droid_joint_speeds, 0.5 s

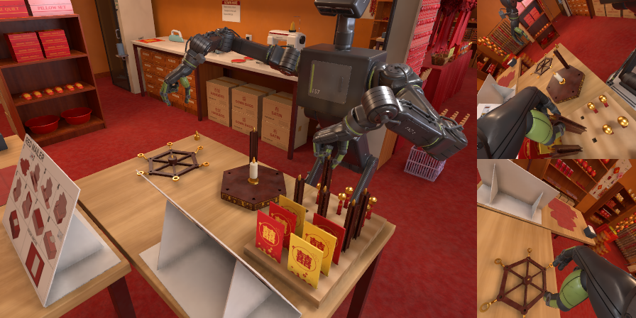R joints 125 66 -116 101 71 -77 66, 523 -399 244, 1 1 -100, 86 -51 0, 52, tips 15 13 124, 24 81 126, 6 80 125, -10 40 66, -21 39 59. L joints 67 45 -42 86 102 -98 -51, 483 223 203, 0 0 -100, 1 100 0, 5, tips 15 -32 124, 16 -59 125, 7 -44 68, -10 -40 60, -21 -40 54. Torso joints 409. Base. Camera 1169 531 626, -63 -59 -50, -68 73 0

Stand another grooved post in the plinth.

[0.00, 0.00, 0.00, 0.00, 0.00, 0.00, 0.00, 0.46, 0.000, 0.000, 0.000, 0.000, 0.000, 0.000, 0.000, 0.000, 0.000, 0.000, 0.000, 0.000, 0.000, 0.000, 0.000, 0.14, -0.47, -0.23, 0.04, -0.27, 0.27, 0.52, 1.00, 0.000, 0.000, 0.000, 0.000, 0.000, 0.000, 0.000, 0.000, -0.006, -0.002, -0.003, -0.006, -0.001, -0.002, -0.005, -0.001, 0.000, 0.000, 0.000]
